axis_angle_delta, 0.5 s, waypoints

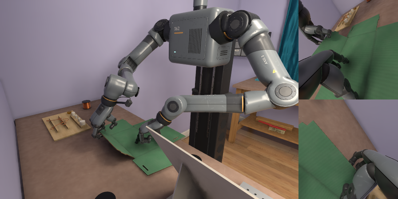R 550 -62 68, -27 -27 -92, 96 1 -29, 23, tips 17 19 108, 26 73 109, 6 44 75, -13 40 67. L 410 62 15, 1 -2 -100, -71 70 -2, 73, tips 17 15 120, 29 -105 124, 6 -44 75, -13 -41 67. Base. Camera 780 575 445, -56 -76 -34, -80 60 -2

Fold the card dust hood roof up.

right position: -0.1 0.0 0.2; rotation: 0.19 -0.98 0.10 0.3; gripper: 2.2; thumb: 0.0 0.0 0.0; index: 0.0 -0.2 -0.1; middle: 0.0 0.0 0.0; ring: 0.0 0.0 0.0
left position: 0.0 0.1 -0.4; rotation: 0.78 0.55 0.30 0.7; gripper: 7.4; thumb: 0.0 0.0 0.1; index: 0.0 -0.2 0.0; ring: 0.0 0.0 -0.1
base: 0.0 0.0 0.0
